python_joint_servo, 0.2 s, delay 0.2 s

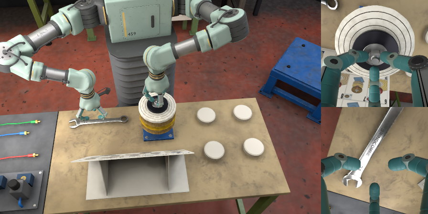R joints 96 59 -127 139 -138 80 -111, 318 -272 869, 4 -1 -100, 99 -11 4, 48, tips 0 -32 133, 27 16 132, -28 16 133. L joints 111 14 -108 113 -100 84 -165, 399 8 1017, 0 0 -100, -59 81 0, 23, tips 0 19 145, 17 -10 145, -17 -10 146. Torso joints 395. Base. Camera 1102 -131 1936, -58 13 -80, 21 98 0
right.servo_j([1.684, 1.022, -2.221, 2.428, -2.411, 1.393, -1.940])
right.gripper.move(0.048)
right.move_thumb(0.000, -0.032, 0.133)
right.move_index(0.027, 0.016, 0.132)
right.move_middle(-0.028, 0.016, 0.133)
left.servo_j([1.935, 0.240, -1.889, 1.973, -1.749, 1.464, -2.873])
left.gripper.move(0.023)
left.move_thumb(0.000, 0.019, 0.145)
left.move_index(0.017, -0.010, 0.145)
left.move_middle(-0.017, -0.010, 0.146)
torso.move(0.395)
base.move(0.000, 0.000, 0.000)

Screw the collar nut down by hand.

right.servo_j([1.684, 1.023, -2.222, 2.429, -2.412, 1.394, -1.939])
right.move_index(0.028, 0.016, 0.132)
left.servo_j([1.930, 0.240, -1.889, 1.976, -1.755, 1.465, -2.822])
left.gripper.move(0.037)
left.move_thumb(0.000, 0.026, 0.147)
left.move_index(0.023, -0.013, 0.147)
left.move_middle(-0.023, -0.014, 0.146)
